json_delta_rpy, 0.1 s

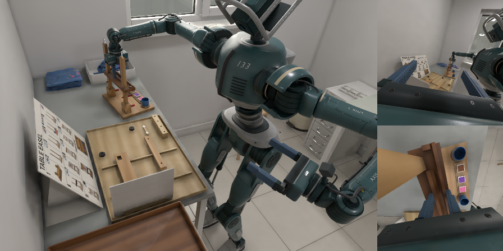R 366 -594 179, 0 0 -100, -99 -11 0, 29. L 302 380 403, 34 -93 14, -94 -35 0, 110. Base. Camera 750 706 876, -43 -66 -61, -86 51 6

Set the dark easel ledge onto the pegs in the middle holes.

{"right": {"position": {"x": 0.0, "y": 0.0, "z": -2.2}, "grip": 0.00}}
